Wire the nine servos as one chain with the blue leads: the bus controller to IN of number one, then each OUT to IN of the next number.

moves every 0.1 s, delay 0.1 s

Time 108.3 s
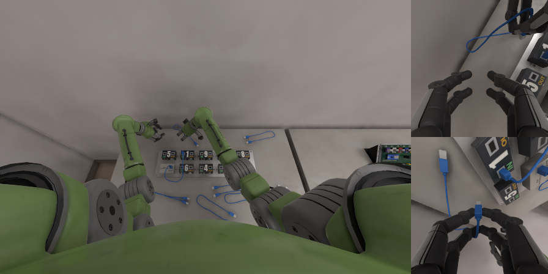C561 R464678351447585505451475416006t519488645i518510646m482505645r482496645e530624278 L427677356531588536547519414027t519521647i518478647m482479647r482521647e439624262 E500560

R516499488510476490500
R515500487509475490500
R513503482508477491500
R509509471505483494500
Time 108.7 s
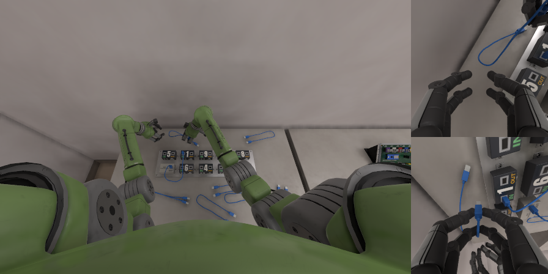C561 R471678347459591502482494402006t519488645i518510646m482505645r482496645e530625276 L427677356531588536547519414027t519521647i518478647m482479647r482521647e439624262 E500560

R505515460502490497500
R503511463501496499500
R502505473
R501503486
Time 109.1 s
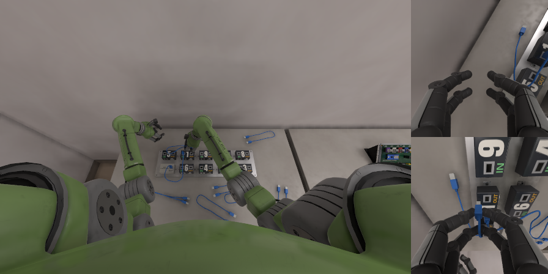C561 R473683333465594501499501400006t519488645i518510646m482505645r482496645e533629265 L427677356531588536547519414027t519521647i518478647m482479647r482521647e439624262 E500560

R500503495
R500502500
hold
R501500499
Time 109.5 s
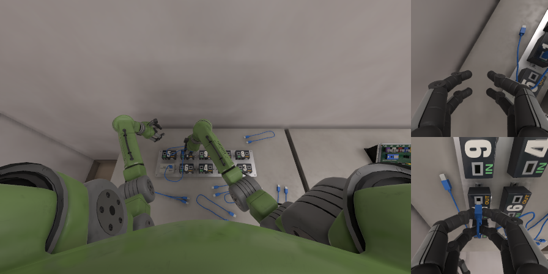C561 R473684329465594500499500400006t519488645i518510646m482505645r482496645e534630262 L427677356531588536547519414027t519521647i518478647m482479647r482521647e439624262 E500560

hold
hold
hold
hold
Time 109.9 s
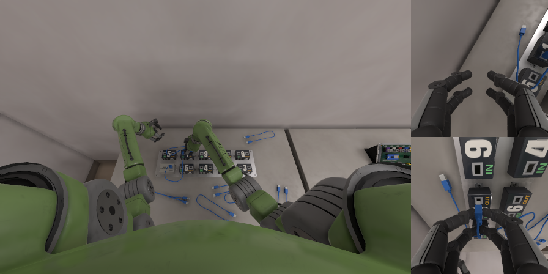C561 R473684329465593500499500400006t519488645i518510646m482505645r482496645e534630262 L427677356531588536547519414027t519521647i518478647m482479647r482521647e439624262 E500560

hold
R501500499
R501500499
R501500499
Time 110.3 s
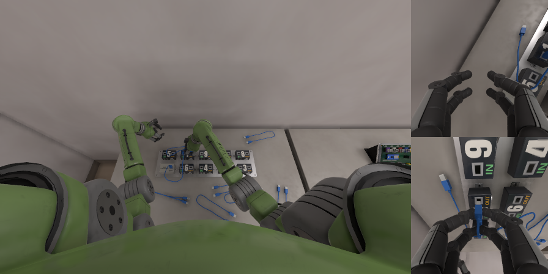C561 R473684329464593500499500400006t519488645i518510646m482505645r482496645e535630262 L427677356531588536547519414027t519521647i518478647m482479647r482521647e439624262 E500560

hold
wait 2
R501503499501500501500
R501505498501500502500
R501505498500500502500
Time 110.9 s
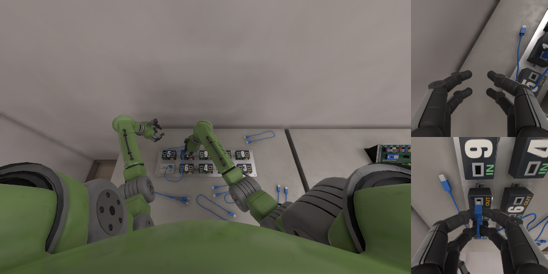C561 R473686329464593501499501400006t519488645i518510646m482505645r482496645e535631262 L427677356531588536547519414027t519521647i518478647m482479647r482521647e439624262 E500560

R500503499
R499503499
R499504499
R500505499
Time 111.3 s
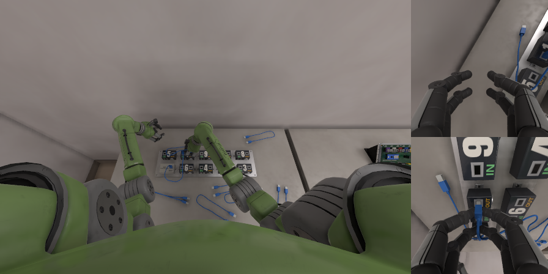C561 R473687329463593501500501400006t519488645i518510646m482505645r482496645e535631262 L427677356531588536547519414027t519521647i518478647m482479647r482521647e439624262 E500560

R501506499
R502508498
R502510498
R501510498
